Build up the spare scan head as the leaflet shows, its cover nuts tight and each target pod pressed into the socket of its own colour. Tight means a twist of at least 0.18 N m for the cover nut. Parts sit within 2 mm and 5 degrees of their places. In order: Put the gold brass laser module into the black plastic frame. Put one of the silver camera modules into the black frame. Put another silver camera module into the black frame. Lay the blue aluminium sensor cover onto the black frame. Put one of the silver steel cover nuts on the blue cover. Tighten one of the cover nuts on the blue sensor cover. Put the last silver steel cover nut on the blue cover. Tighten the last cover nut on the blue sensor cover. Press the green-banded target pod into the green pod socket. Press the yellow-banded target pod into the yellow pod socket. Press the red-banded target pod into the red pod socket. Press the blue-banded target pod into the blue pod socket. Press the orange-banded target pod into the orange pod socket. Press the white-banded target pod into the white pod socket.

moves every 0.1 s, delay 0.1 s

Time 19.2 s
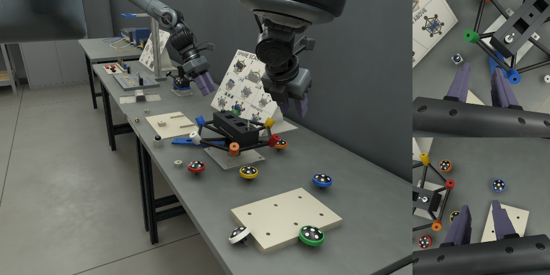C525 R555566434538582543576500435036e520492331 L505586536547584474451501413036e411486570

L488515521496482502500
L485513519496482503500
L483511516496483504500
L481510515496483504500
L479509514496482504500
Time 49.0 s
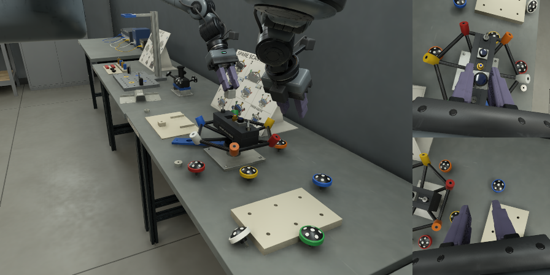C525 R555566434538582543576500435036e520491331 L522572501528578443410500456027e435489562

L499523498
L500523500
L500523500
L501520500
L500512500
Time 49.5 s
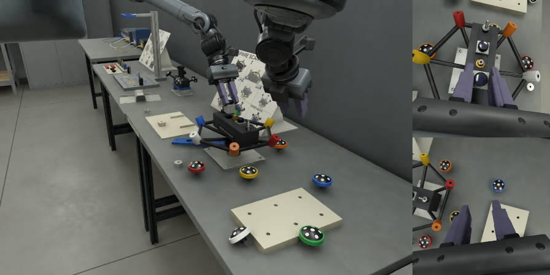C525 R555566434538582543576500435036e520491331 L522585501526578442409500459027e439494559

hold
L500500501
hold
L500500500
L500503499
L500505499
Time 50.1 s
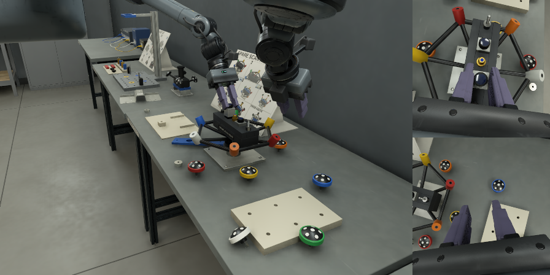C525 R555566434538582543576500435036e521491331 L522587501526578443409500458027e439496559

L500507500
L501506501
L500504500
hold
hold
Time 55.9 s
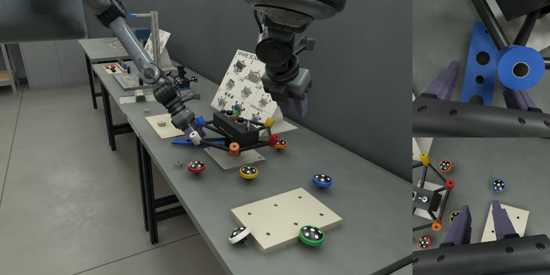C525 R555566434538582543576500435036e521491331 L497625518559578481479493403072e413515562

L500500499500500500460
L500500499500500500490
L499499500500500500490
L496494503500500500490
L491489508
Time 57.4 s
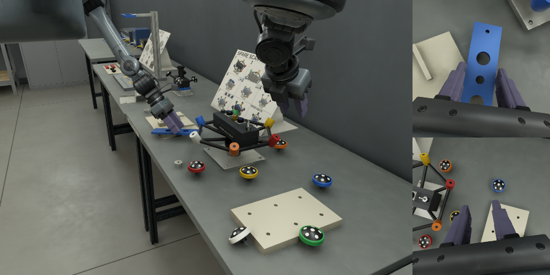C525 R555566434538582543576500435036e520491331 L476622534559578482479493403050e395506566

L500486501
L500471500
L500459501
L501452500
L504449498500502500500
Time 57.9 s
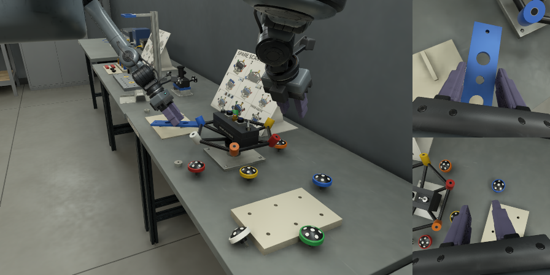C525 R555566434538582543576500435036e520491331 L476611534559579482479494402050e389499568

L508449495500504500500
L515452489500507500500
L522458482500511500500
L530470476501515500500e524498505
L535483472502518500500
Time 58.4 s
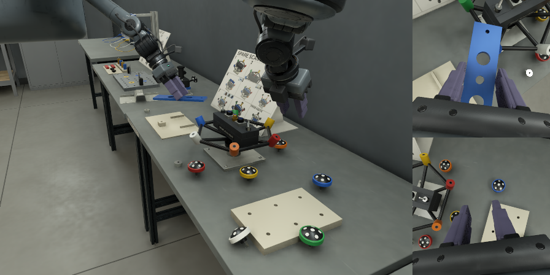C525 R555566434538582543576500435036e520491331 L482584529557579476469494405050e382489568

L537491471502519500500
L535496471501518500500
L535497472501518500500
L535497472502519500500
L535497472502518500500
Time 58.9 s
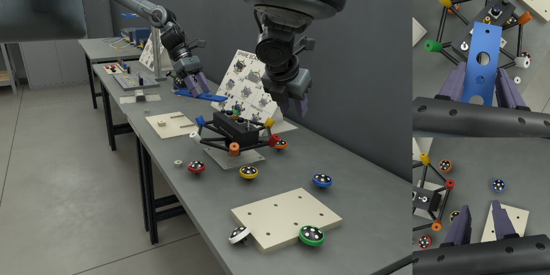C525 R555566434538582543576500435036e521491331 L501579513545580461438497422050e407493569

L535498472502518500500e553499488
L535497472502518500500
L534497474502518500500
L528500477501515500500
L522504482501512500500
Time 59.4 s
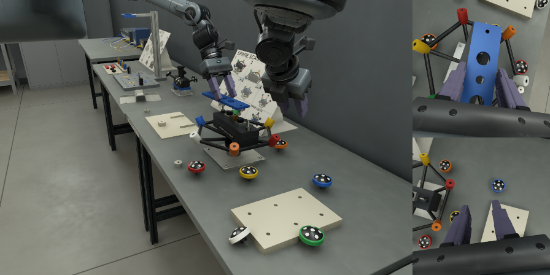C525 R555566434538582543576500435036e521491331 L520578498529582450414499448050e436493561

L512512490501507500500
L505517496
L500513500
hold
hold
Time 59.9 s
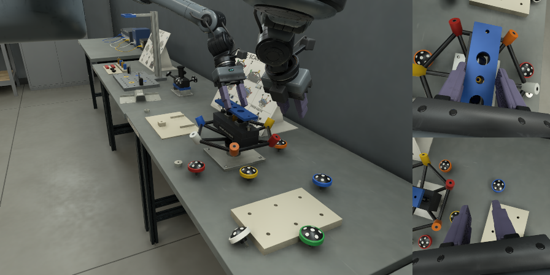C525 R555566434538582543576500435036e521491331 L526584492523582448409499458050e446496555

hold
L501502499
L501504499500501499500
L501505499
L500505500
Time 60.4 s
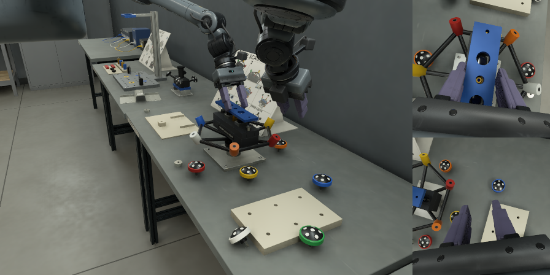C525 R555566434538582543576500435036e520491331 L526585492524582448409500459050e446496554

L500504500
L500504500500500500500
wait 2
L500498500
L500493500
L501492500
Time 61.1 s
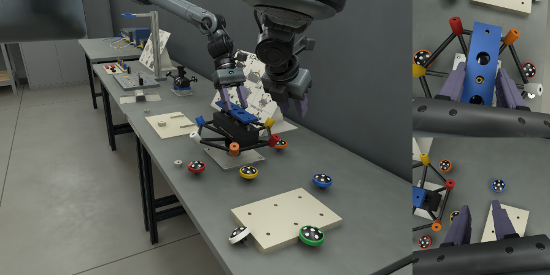C525 R555566434538582543576500435036e521491331 L526586492524582448409500459050e446497554

hold
L500499500
hold
L500500500
L499503500
L499506500
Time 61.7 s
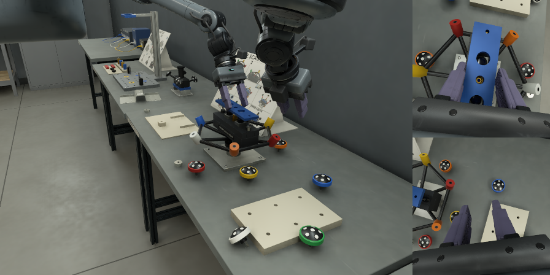C525 R555566434538582543576500435036e520491331 L526584492524582448409500459050e446496555

L499507500499500501500
L500506500
hold
hold
hold
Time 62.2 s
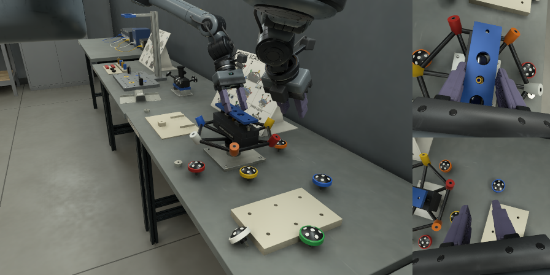C525 R555566434538582543576500435036e521491331 L526587492523582447409499459050e447497554

L500504500
L500508500
L500510500
L500509500
hold
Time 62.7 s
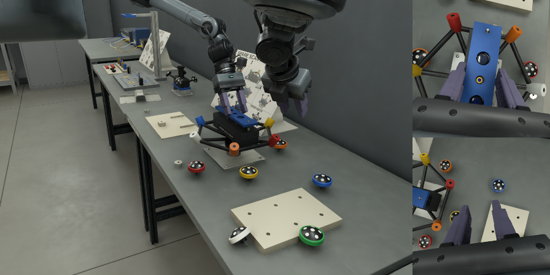C525 R555566434538582543576500435036e521491331 L526590492523582447409499459050e447499553

L500501500
hold
hold
L500501500501500500514
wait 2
L500501500
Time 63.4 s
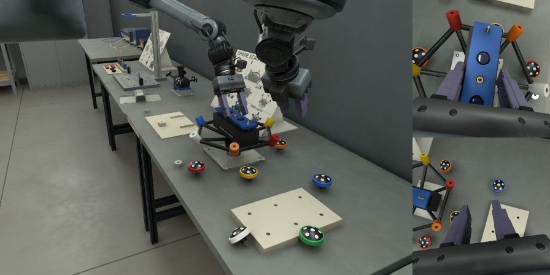C525 R555566434538582543576500435036e521491331 L526591492523582448409499459064e447500553

hold
hold
L498494501500499500500
L495484502500498501500
L489482502502495503500
L482489498504490505500
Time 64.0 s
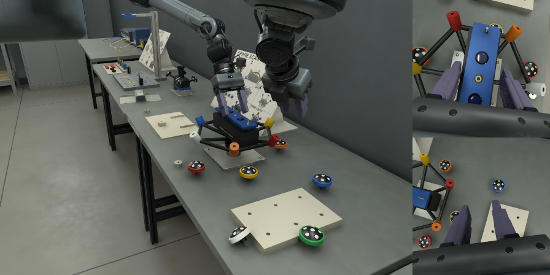C525 R555566434538582543576500435036e520491331 L525588492523582448409499458064e446498554

L477498494506487507500
L475504492506486508500
L476505491506486508492
L475505491506486508500
L475505491506486508484
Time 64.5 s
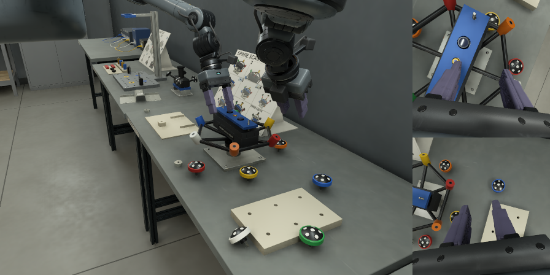C525 R555566434538582543576500435036e520491331 L513587490523590463422494437064e442497557

L475505492506486508500e508499495
L475506491506486508500
L475506491507486508500
L475508491507486508500
L475510492506486508500
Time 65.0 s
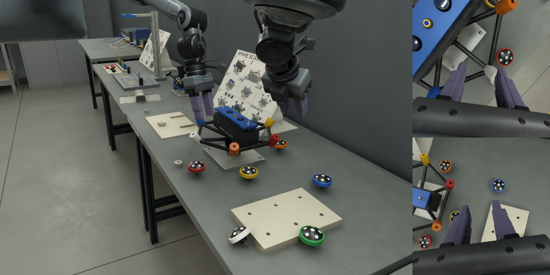C525 R555566434538582543576500435036e521491331 L499590485517596479444492418048e445497555

L474513492506486508500
L473518491506486508500
L474525491506487507500
L476531492506487507500
L480532493505489506500
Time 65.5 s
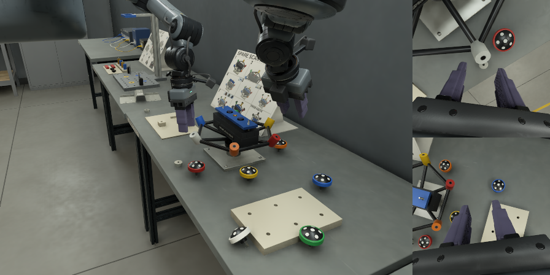C525 R555566434538582543576500435036e521491331 L485599480507600494468496405048e452504548

L487528495503493504500
L493519498502496502500
L497508499
hold
hold
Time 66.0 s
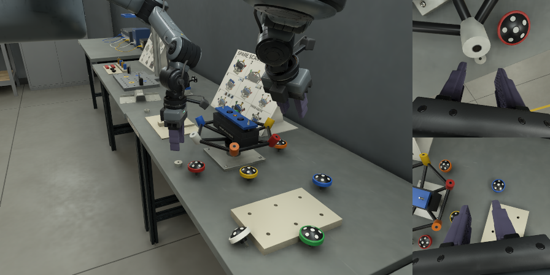C525 R555566434538582543576500435036e521491331 L478611478500600500481500402048e455512541

L501512501
L501526502500500501500e500509495
L500531501
L500530501
L499525501
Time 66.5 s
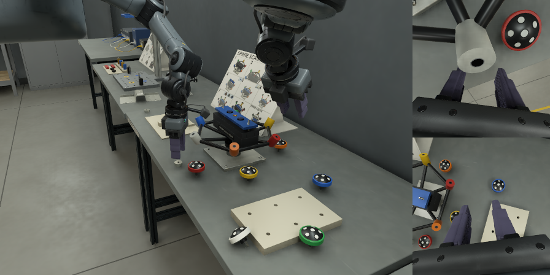C525 R555566434538582543576500435036e521491331 L479620479499600500480500402048e455516539

L499518500
L500509500
L501502500
hold
L500500500500500500460
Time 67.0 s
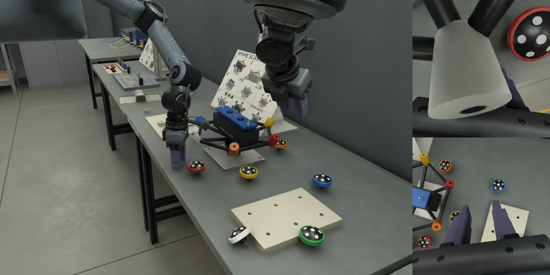C525 R555566434538582543576500435036e521491331 L478628479499600500480500402048e454520537

L500500500500500500460
L500500500500500500460
hold
L500500500500500500465
hold
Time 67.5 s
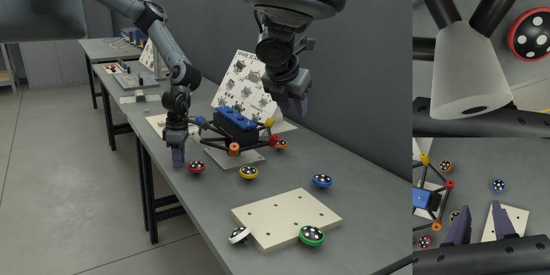C525 R555566434538582543576500435036e521491331 L478628479499600500480500402025e454520537

L500498500
L500489500
L500479500
L501475500
L500477500
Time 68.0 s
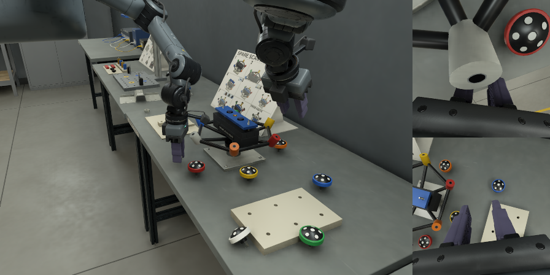C525 R555566434538582543576500435036e520491331 L478622479500600500480500402025e454518539

L500486500
hold
hold
L500500500
L500498500
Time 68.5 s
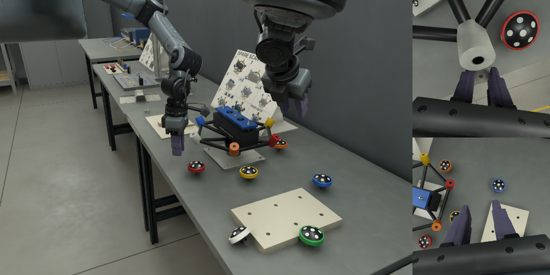C525 R555566434538582543576500435036e520491331 L478617479499600500480500402025e455515540

L501486500
L503472500
L509461500500501500500e509475505
L516455500e517462501
L526456499500501501500e522456495
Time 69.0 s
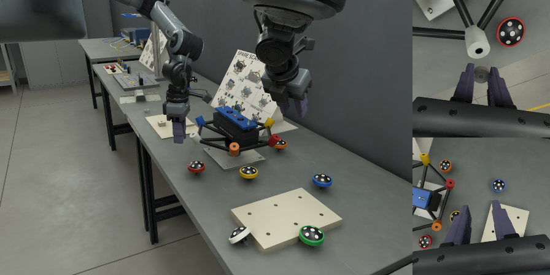C525 R555566434538582543576500435036e520491331 L481604479500600500480500402025e456508542

L535462498500502501500e522458490
L543472498500503500500e520470485
L549481497500503500500
L551485497500503500500
L552485497500503499500
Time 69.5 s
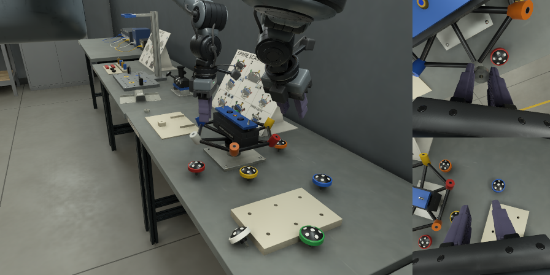C525 R555566434538582543576500435036e521491331 L503587477499600500475500403025e468490536

L552486498500503499500
L551487497500503500500e520481467
L545490497500502500500e518483467
L537495498500502499500e514491472
L521507500e507504483
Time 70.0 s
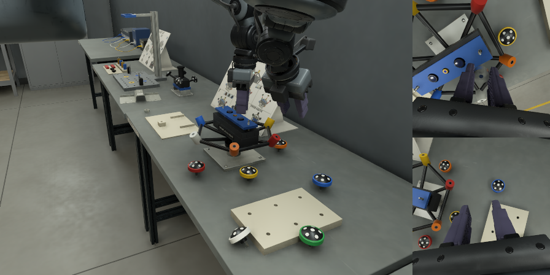C525 R555566434538582543576500435036e521491331 L530581476499600500471500404025e477483519

L508516501e504511491
L501514500
hold
hold
hold
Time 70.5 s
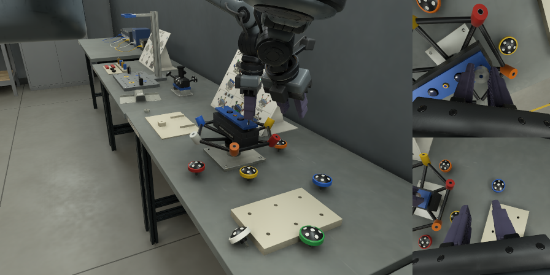C525 R555566434538582543576500435036e521491331 L534585475500600500470500405025e479485514

L499504501
L499508501
L500510501
L500510500
L499506500
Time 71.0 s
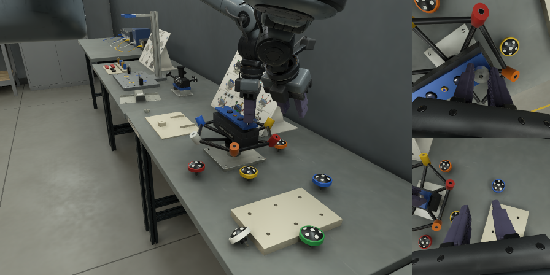C525 R555566434538582543576500435036e521491331 L534589476500600500470500405025e479487514

hold
hold
L499502500500520500500
L499502500500541500500
L499502500500548500500
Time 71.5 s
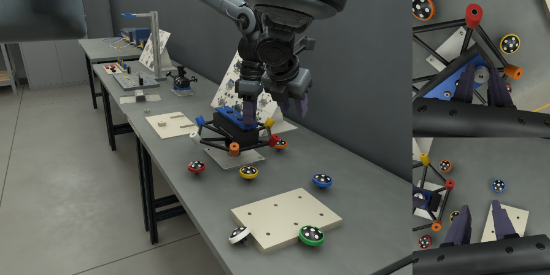C525 R555566434538582543576500435036e520491331 L534589476500600500451500413025e480487513

L499502501500548500500
L499502501500548500500
L499502501500549500500
L500502501500549500500
L500502501500548500500e502493496
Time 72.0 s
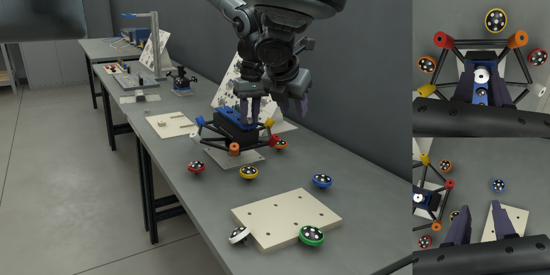C525 R555566434538582543576500435036e520491331 L534589475500600500401500486025e481479510

L500502501500548500500
L500502501500549500500
L501502501500549500500
L501502501500545500500
L501502501500528500500
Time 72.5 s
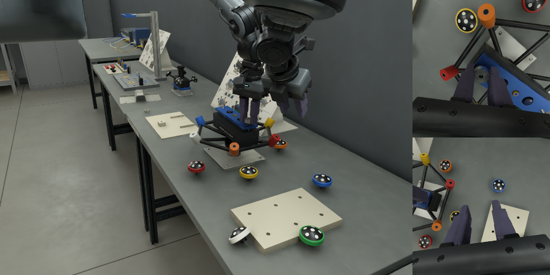C525 R555566434538582543576500435036e521491331 L533589476500600500428500570025e482473506

hold
hold
hold
L501502501500501500512
hold
L501502501500500499500
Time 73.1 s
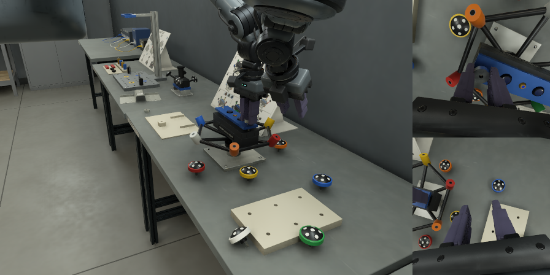C525 R555566434538582543576500435036e520491331 L533589476499600500441500581025e482471504

hold
hold
hold
L500500500500488500500
L500500500500466500500
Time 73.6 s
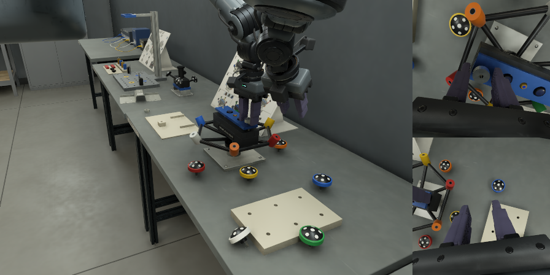C525 R555566434538582543576500435036e521491331 L534590476500600500439500579037e482472504

L500500500500452500500
L500500500500448500500
L500500500500447500500
L500500500500447500500
L501500500500447500500
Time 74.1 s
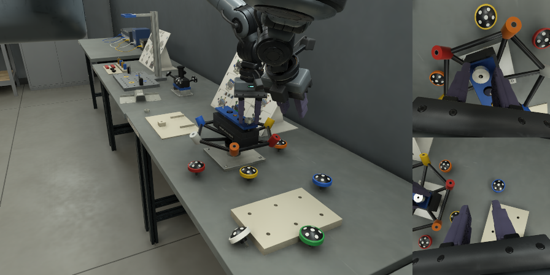C525 R555566434538582543576500435036e520491331 L534590476500600500400500499037e481479509

L501500500500447500500
L500500500500447500500
L500501500500447500500
L500501500500448500500
L500500500500448500500
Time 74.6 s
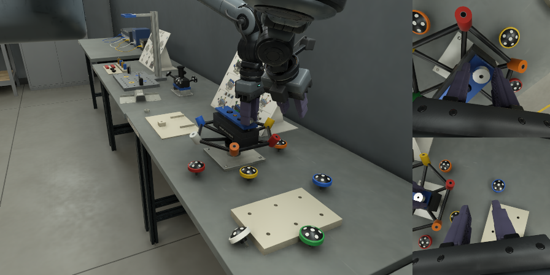C525 R555566434538582543576500435036e520491331 L534590476500600500448500414037e480487513

L500500500500447500500
L500500500500447501500
L500500500500447501500
L500500500501447500500e498506500
L499501500501447500500e499502500
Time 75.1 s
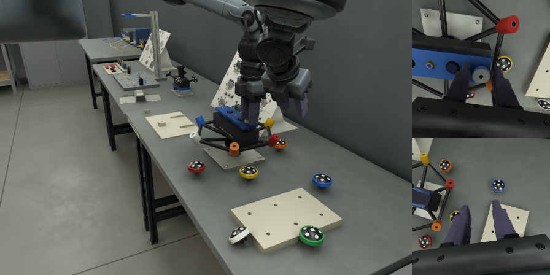C525 R555566434538582543576500435036e520491331 L534590476500600500545500411037e478495515

L500500500500447500500e501498500
L500500500500447500500
L500499500500447500500e501499500
L500500500500447500500
L501500500500448500500e500502499
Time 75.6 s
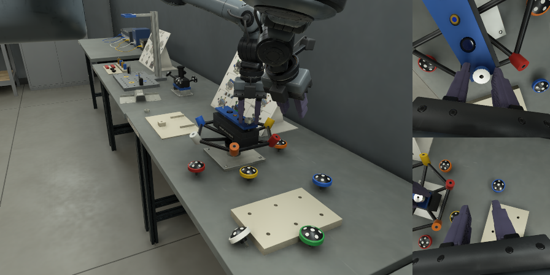C525 R555566434538582543576500435036e521491331 L534590476500600500600500492037e478496515

L499501500500448500500e502496499
L500500500500447500500
L500500500500447500500e501501499
L499500500500447501500e501498498
L500499499500447500500e501499499
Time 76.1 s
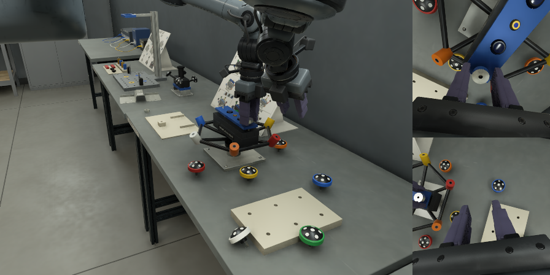C525 R555566434538582543576500435036e521491331 L534590476500600500560500580037e478496515

L500500500500447500500e501498500
L500500501500447500500
L500500500500447500500
L500501500500449500500e498509500
L500500500500454500500
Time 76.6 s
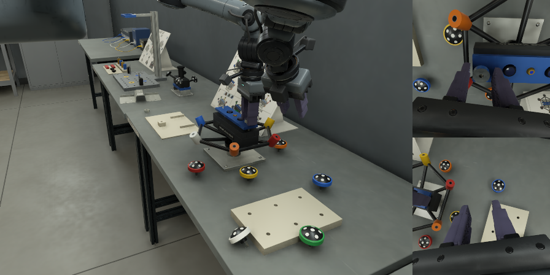C525 R555566434538582543576500435036e521491331 L534590476500600500464500593037e477498515

L500499499500460500500e495519499
L500501500500476500500
L499501500500492500500
hold
L500500500500500500463
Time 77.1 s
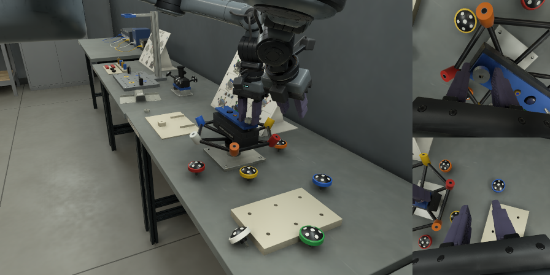C525 R555566434538582543576500435036e520491331 L534590476500600500425500566037e476504515

hold
hold
hold
hold
hold
L500500500500504500500
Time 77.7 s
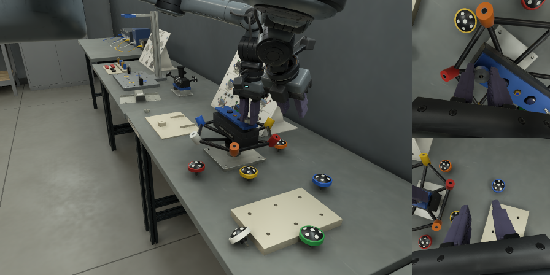C525 R555566434538582543576500435036e520491331 L534590476500600500425500566024e476504515

L500500500500522500500e504488500
L500500500500542500500
L500500500500550500500
L500500500500552500500e505480499
L500500500500552500500
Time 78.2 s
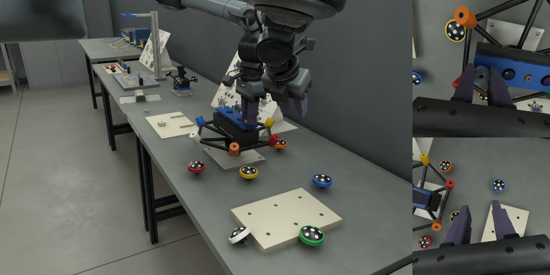C525 R555566434538582543576500435036e520491331 L534590476500600500469500595024e477499515

L500500500500552500500
L500500500500551500500e503486497
L500500500500551500500
L500500500500552500500
L500500500500552500500
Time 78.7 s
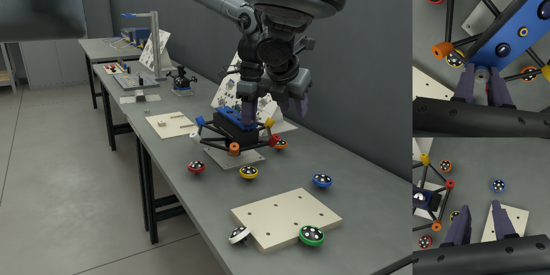C525 R555566434538582543576500435036e520491331 L534590476500600500562500578024e479489514

L500500500500552500500
L500500500500552500500
L500500500500551500500
L500500500500551500500
L500500500500552500500e503484492
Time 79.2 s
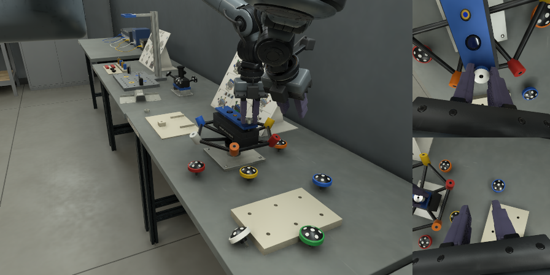C525 R555566434538582543576500435036e520491331 L534590476500600500600500491024e480483511

L500500500500552500500e502490495
L500499500500551500500
L500499500500551500500e500498499
L500499500500552500500e500501502
L500499500500552500500e500503503
